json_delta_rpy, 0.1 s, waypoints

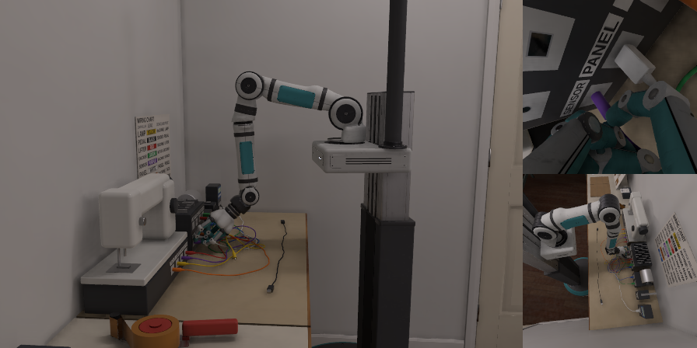R 589 -20 42, 72 12 -68, -64 50 -59, 24, tips 0 24 113, 7 -2 132, -15 -18 81, -8 9 134, -27 -9 147. Base. Camera 383 1657 561, -1 -99 -15, -100 1 0

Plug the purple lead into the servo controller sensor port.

{"arm": {"position": {"x": -1.0, "y": 0.2, "z": -0.5}, "rotation": {"roll": -0.1, "pitch": -0.2, "yaw": -0.3}, "grip": 0.06, "thumb": {"thumb_x": 0.0, "thumb_y": 3.2, "thumb_z": -5.7}, "index": {"index_x": -5.9, "index_y": 0.7, "index_z": -2.9}, "middle": {"middle_x": 3.4, "middle_y": 1.2, "middle_z": 11.5}, "ring": {"ring_x": 7.7, "ring_y": -6.8, "ring_z": -6.4}, "little": {"little_x": -0.4, "little_y": 0.3, "little_z": -0.2}}, "base": {"forward": -0.2, "left": 0.1, "turn_left": 0.0}}
